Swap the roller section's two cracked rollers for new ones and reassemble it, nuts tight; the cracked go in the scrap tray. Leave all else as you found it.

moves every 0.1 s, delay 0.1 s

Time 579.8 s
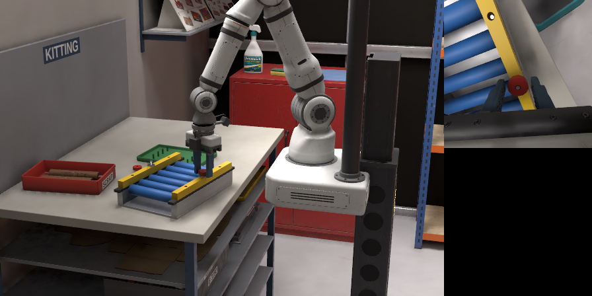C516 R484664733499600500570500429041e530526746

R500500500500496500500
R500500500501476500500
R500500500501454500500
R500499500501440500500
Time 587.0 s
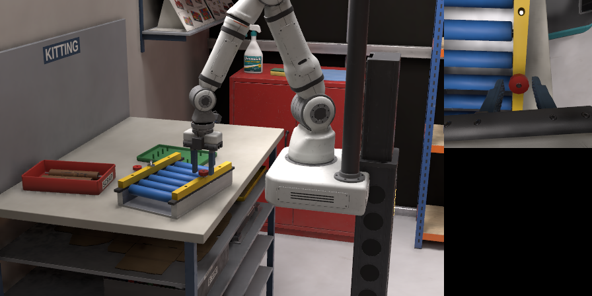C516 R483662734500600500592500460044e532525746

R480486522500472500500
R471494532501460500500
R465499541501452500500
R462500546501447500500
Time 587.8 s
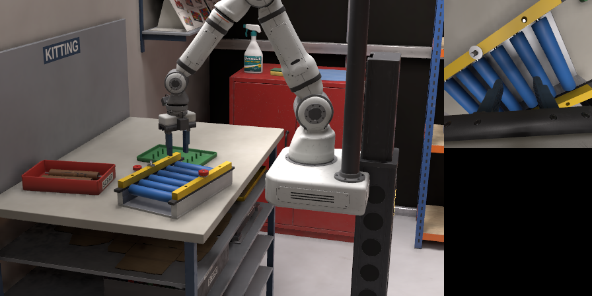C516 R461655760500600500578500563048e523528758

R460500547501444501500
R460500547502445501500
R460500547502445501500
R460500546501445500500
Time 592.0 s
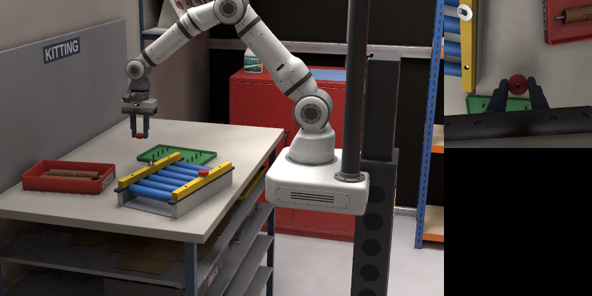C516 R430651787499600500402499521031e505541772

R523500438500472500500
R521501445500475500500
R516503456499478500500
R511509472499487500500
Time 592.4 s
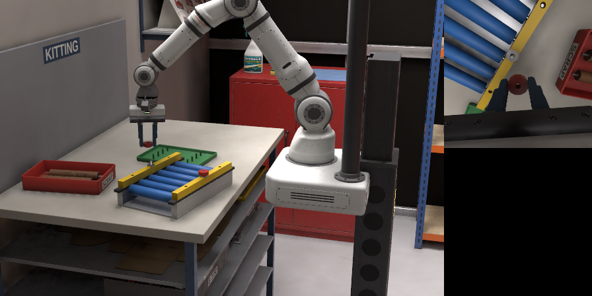C516 R438651766499600501401499488031e511535760

R506515484
R502513493
hold
R500500501500500500500
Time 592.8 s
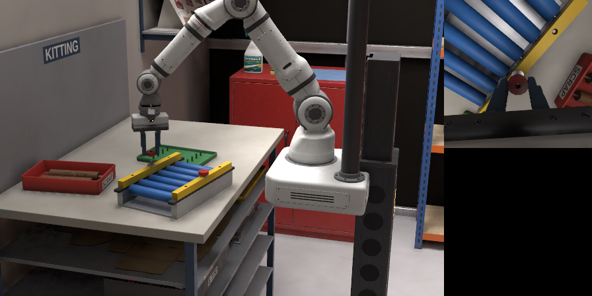C516 R441656757499600500403499476031e511535757

R501499501
hold
R500501500
R500503500
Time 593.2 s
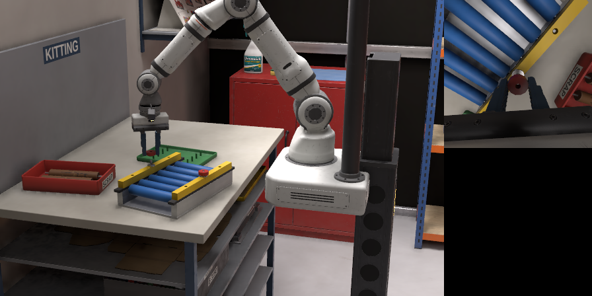C516 R442656758499600500403499476031e511535757

R499505500
R499505501
R500505501500499499500
R500505501
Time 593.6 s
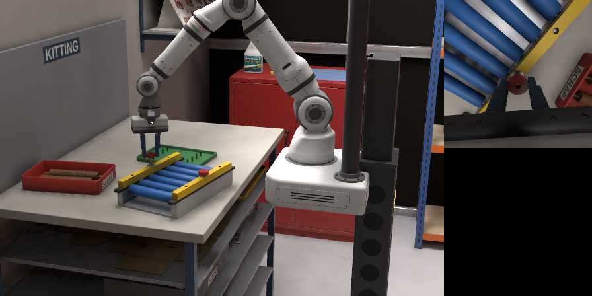C516 R441658758499600500403500476031e510536757

R500505500500492500500
R500504500500479500500
R501503500500467500500
R500503500500463500500
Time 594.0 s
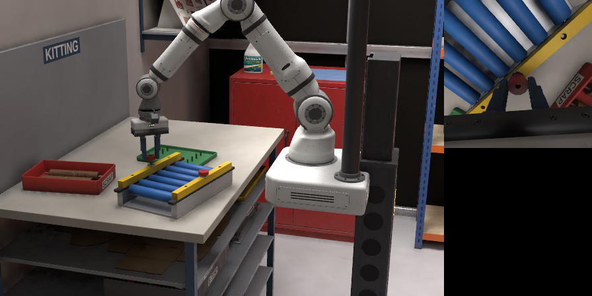C516 R441660758500600500409500458031e508537757

R500503500500463501500
R500503500500463501500
R500503500500470500500
R500504500501484500500
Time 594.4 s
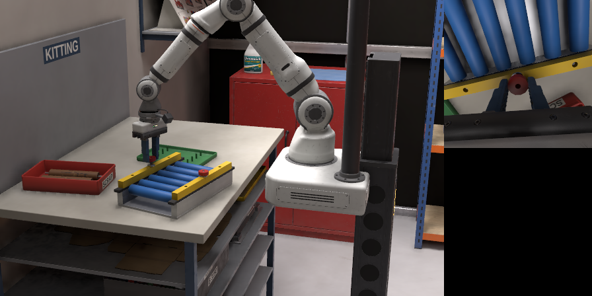C516 R441661758500600500442500419031e508538757

R500504500
R500504500
R500504501
hold
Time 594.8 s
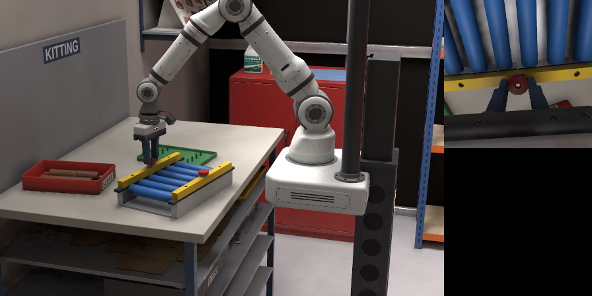C516 R441662758500600500448500414031e507538757

R500501501500500500500
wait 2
R500502501500524500500
R500502501500548500500
R500501501499562500500
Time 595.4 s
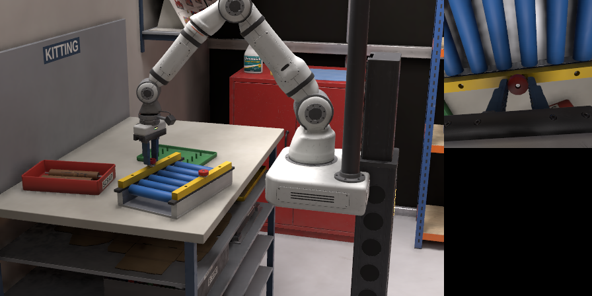C516 R441662758500600500441500420031e507538757

R500501501499564500500
R500501501499564500500
R499501500500564500500
R499501500499564500500
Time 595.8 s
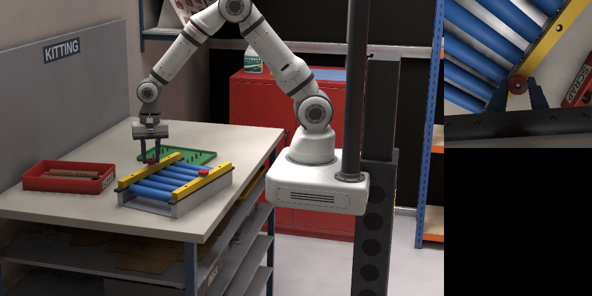C516 R441662758500600500402500482031e507538757

R499501500499564500500
R499501500499564500500
R499501501499564500500
R499501501499564500500
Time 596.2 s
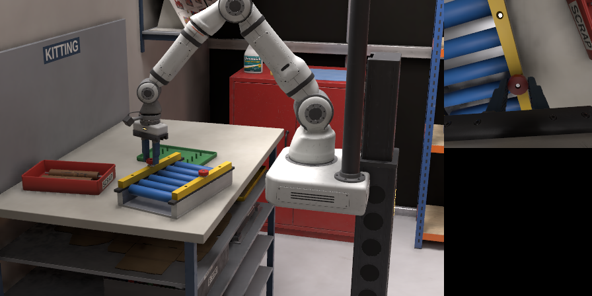C516 R441663758500600500430500571031e507538757

R499501501499564499500
R499501501499564499500
R499501501499564500500
R499501501499564500500
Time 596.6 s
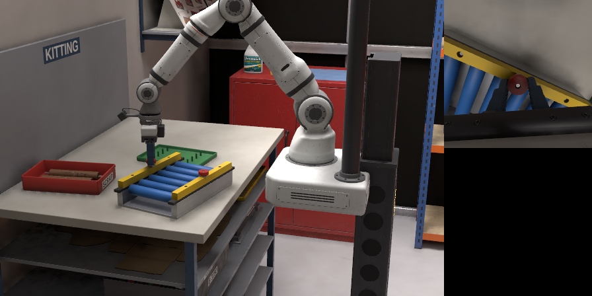C516 R442663758500600501499499600031e507539757

R499501501499564500500
R499501501499564500500
R499501502500564501500
R499501502500564501500
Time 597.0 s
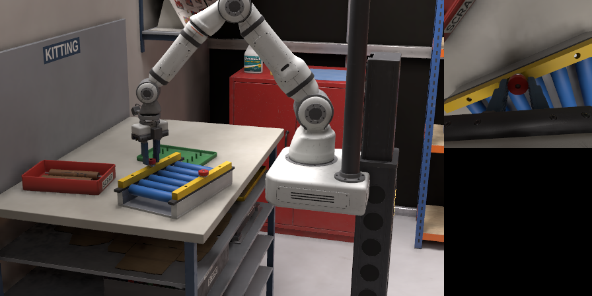C516 R441663758501600500582499557031e506539757

R499501502500564500500
R499501502500564500500
R499501502500564500500
R499501502500564500500
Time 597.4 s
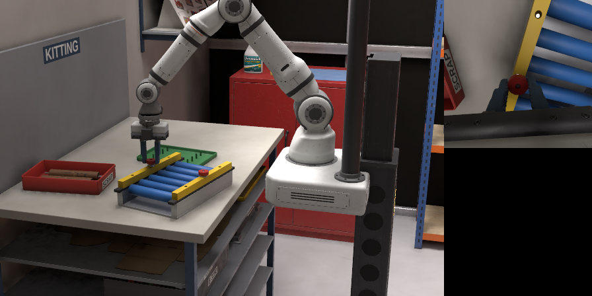C516 R441663757501600500596499473031e506539757

R500501502500560500500
R500500502500540500500
R500500501500518500500
hold
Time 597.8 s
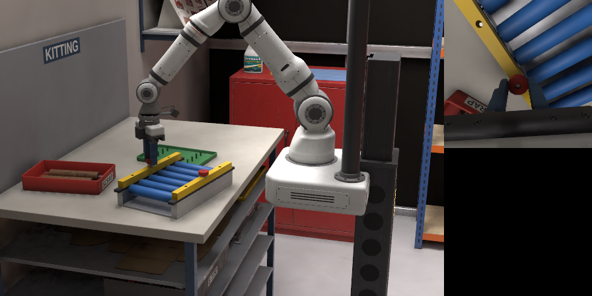C516 R441663758500600500552500414031e506539757

hold
R500500501500500500510
hold
hold
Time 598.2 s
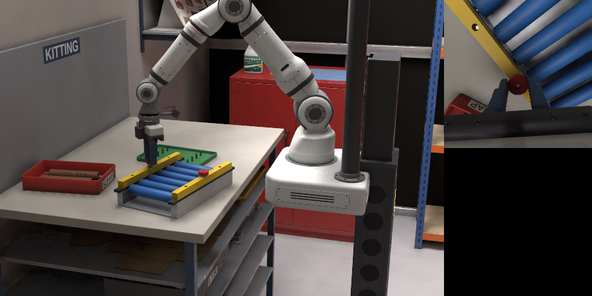C516 R441663758500600500549500413031e506539757

hold
R500500500500496500500
R500500500500476500500
R500500500500454500500
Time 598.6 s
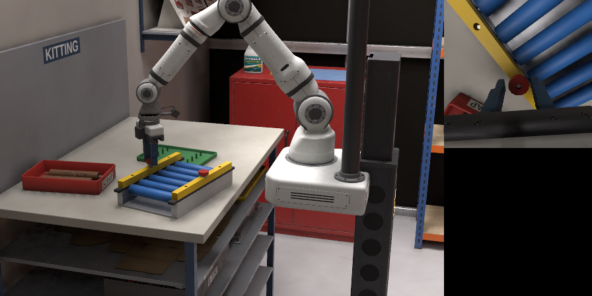C516 R441663758500600500553500415041e506539757

R500500500500441500500
R500500500500437501500
R500500500500437501500
R501499500500437500500
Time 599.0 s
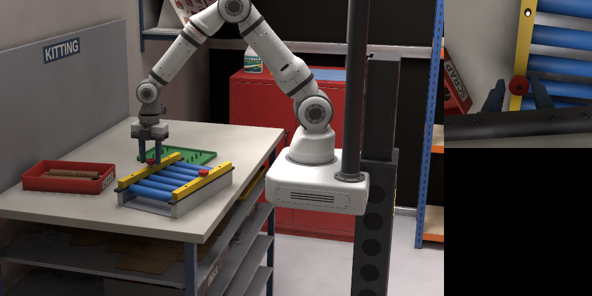C516 R441663758500600500598500479041e506539757

R500499500501437500500
R500500500500437500500
R500500500500437500500
R500500500500437500500
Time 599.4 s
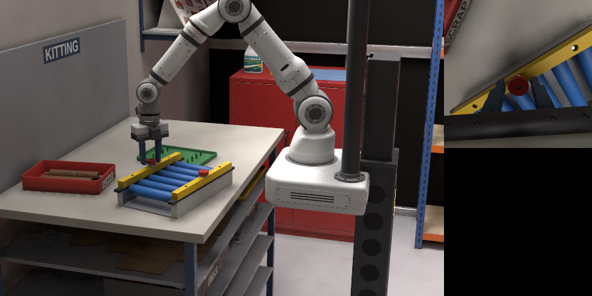C516 R441663758500600500585500553041e506539757

R500500500501437501500
R500500500500437500500
R501500500500437500500
R500500500500437500500
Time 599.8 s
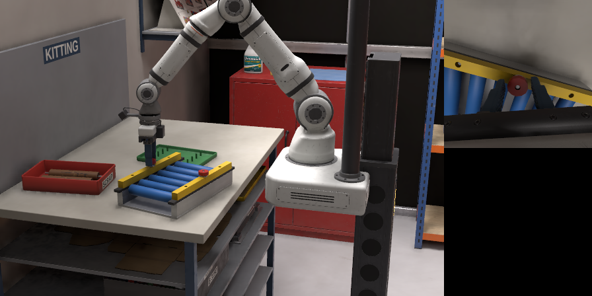C516 R441663758500600500503500600041e506539757

R500500500501437501500
R500499500501437501500
R501499500500437500500
R500499500500437500500
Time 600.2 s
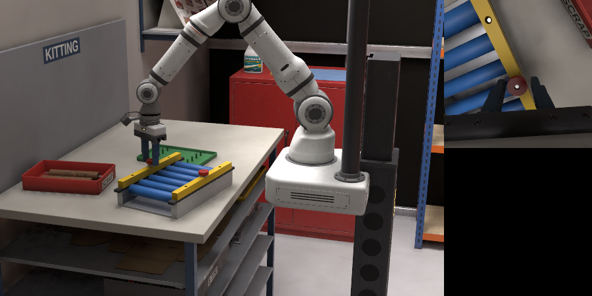C516 R441663758500600500426500567041e506539757

R500500501500437500500
R500500500501437501500
R500500500501437501500
R500500500500437500500
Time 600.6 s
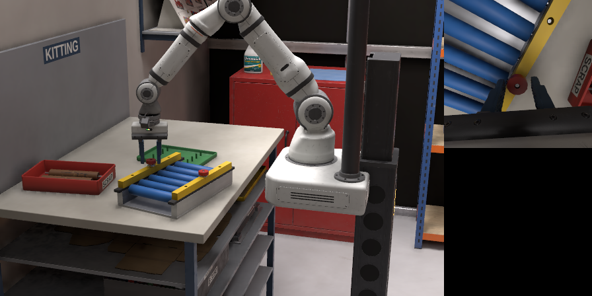C516 R441663758500600500401500486041e506539757

R500500500500437500500
R500500500500441500479
R501499500500461501500
hold
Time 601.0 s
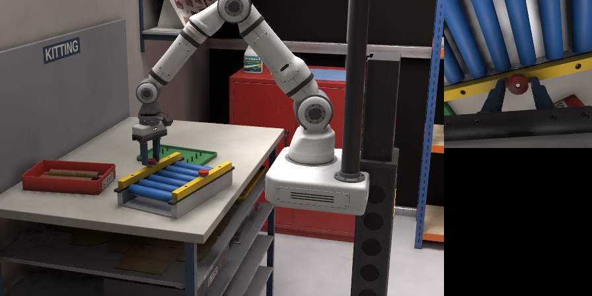C516 R441663758500600500444500417041e506539757

hold
hold
hold
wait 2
R500500501500524500500
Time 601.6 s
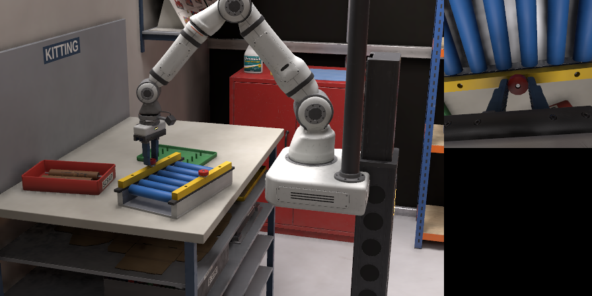C516 R441663758500600500449500414030e507538757

R500500501500548499500
R500500501500562499500
R500500500500563499500
R500500500500563500500
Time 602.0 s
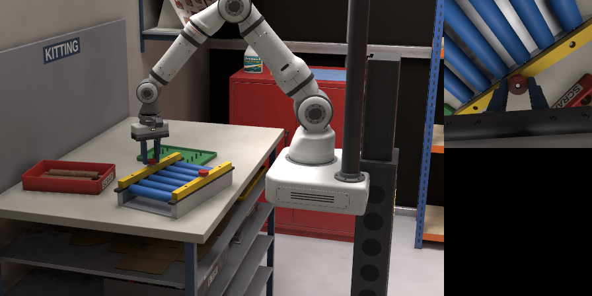C516 R441663758500600500408500461030e506539757

R500500500500563500500
R499500500500563499500
R499500500499563499500
R499500500499563500500
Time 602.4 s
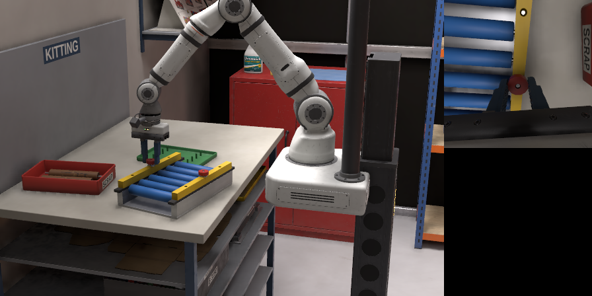C516 R441663758500600500411500546030e507539757

R499500500500563500500
R499500500500563500500
R499500501499564500500
R498500501499564500500
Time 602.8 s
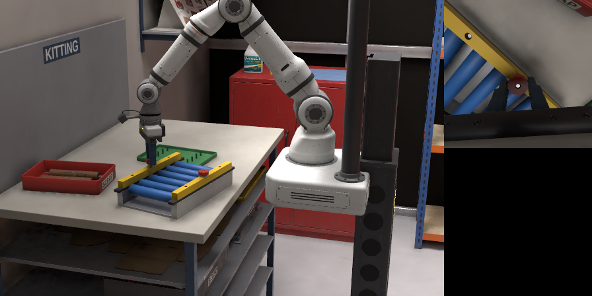C516 R442663758500600500478500597030e507539757

R498500501499563500500
R498500501499563500500
R498500501499563500500
R498500502499563500500
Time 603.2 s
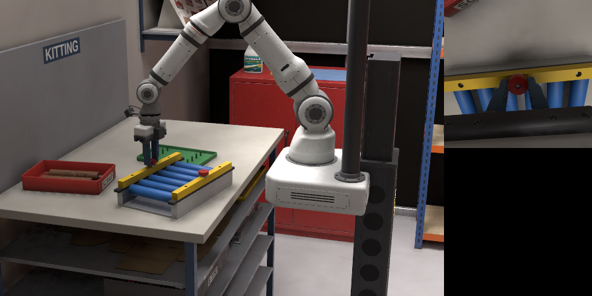C516 R442663757501600500561499580030e506539757

R499500502500563500500
R499500502500563501500
R499500502500563501500
R499500502500563500500
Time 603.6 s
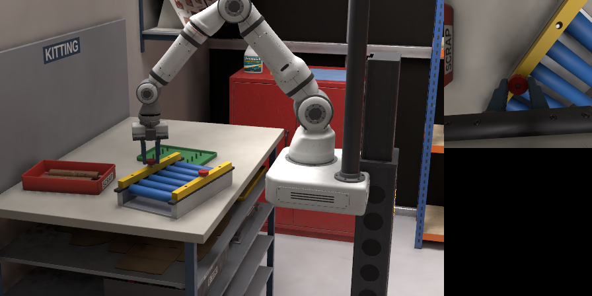C516 R441663757501600500599499516030e506539757

R499500502500563500500
R500500502500563500500
R500500502500559500500
R500500502500539500500
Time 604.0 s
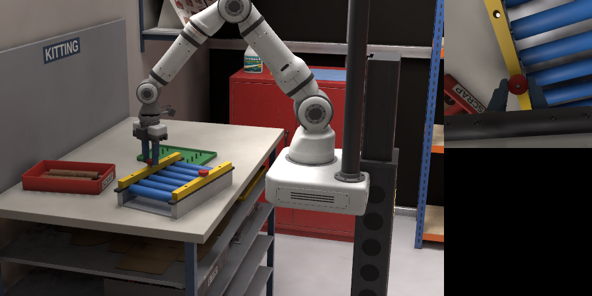C516 R441663757500600500568500427030e506539757

R500500502500517500500
hold
hold
R500500500500500500500
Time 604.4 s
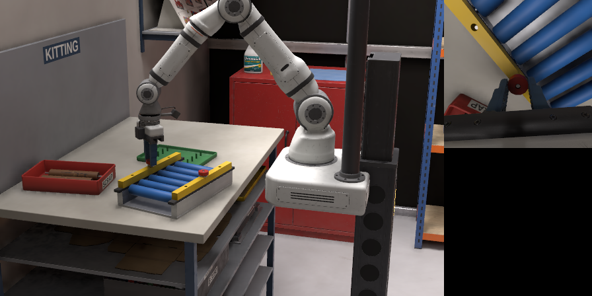C516 R441663758500600500548500412030e506539757

hold
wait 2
R500500500500500500510
hold
hold
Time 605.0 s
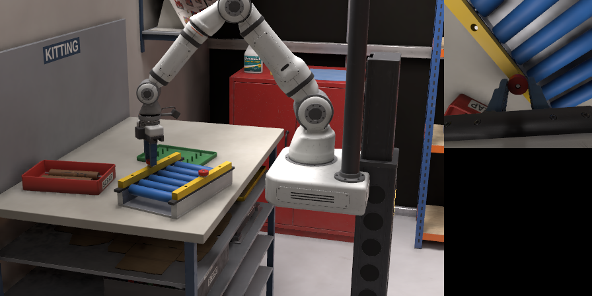C516 R441663758500600500548500412030e506539757

hold
R500500500500498500500
R500500501500480500500
R500500501500456500500
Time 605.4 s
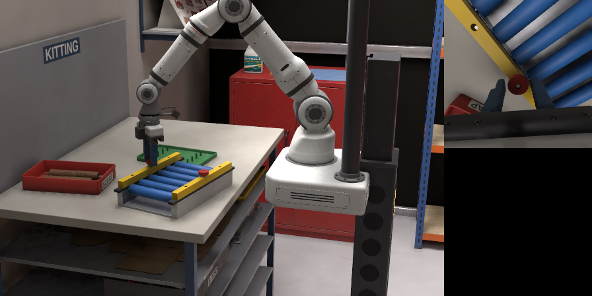C516 R441663758500600500549500413040e506539757

R500500501500441500500
R501500500501438500500
R501500500501437500500
R500499500500437500500
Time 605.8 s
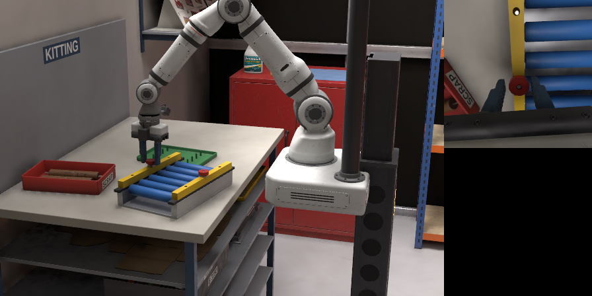C516 R441663758500600500593500464040e506539757

R500499500500437500500
R500500500500437500500
R501500500500437500500
R500500500500437500500
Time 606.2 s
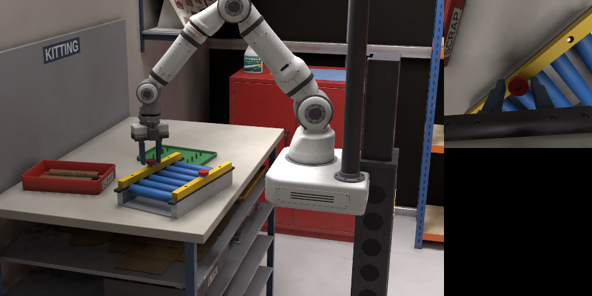C516 R441663758500600500587500549040e506539757

R500500501500437500500
R500500500500437501500
R500500500500437501500
R500499500501437500500
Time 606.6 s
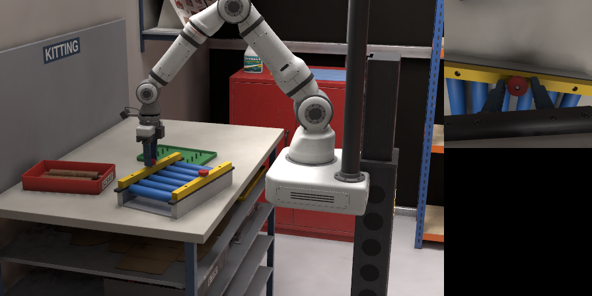C516 R441663758500600500519500598040e506539757

R500499500501437500500
R500500500501437500500
R501500500500437500500
R500500500500437500500
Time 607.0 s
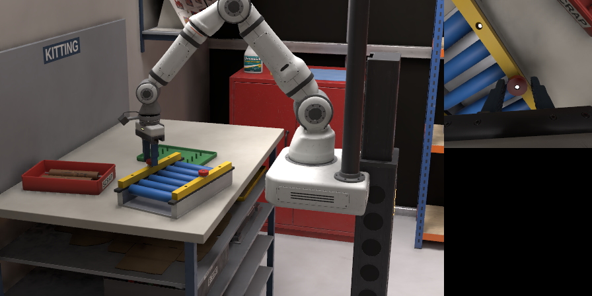C516 R441663758500600500437500577040e506539757

R500500500500437501500
R500500500500437501500
R501500500500437500500
R500499500501437500500
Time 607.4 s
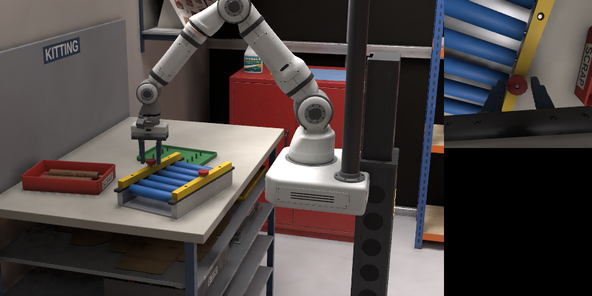C516 R441663758500600500400500501040e506539757

R500500500501437501500
R500499500500439501480
R500500500500457500500
R500500500500480500500
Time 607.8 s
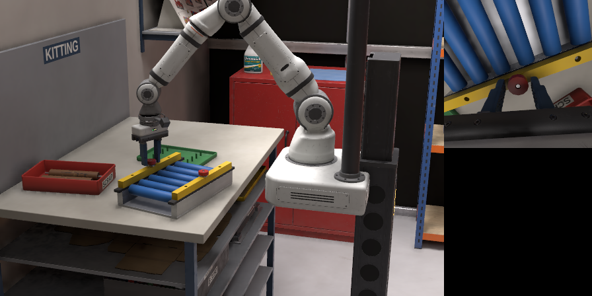C516 R441663758500600500434500425038e506539757

hold
hold
hold
R501500500500524500500
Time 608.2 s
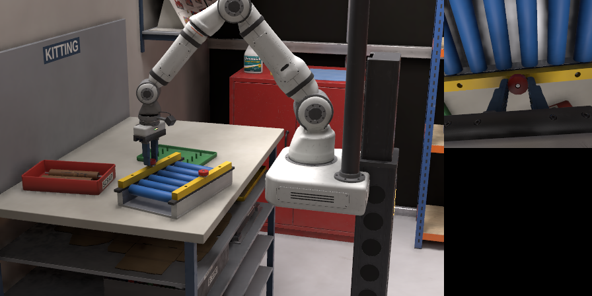C516 R441663758500600500449500414029e506539757

R501500500500549500500
R500500500499562500500
R500500500499563500500
R500500500499563500500
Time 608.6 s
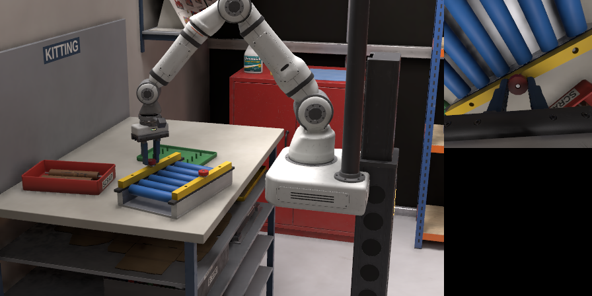C516 R441663758500600500412500452029e506539757

R500500500500563500500
R499500500499563500500
R499500500499563500500
R499500500499563500500
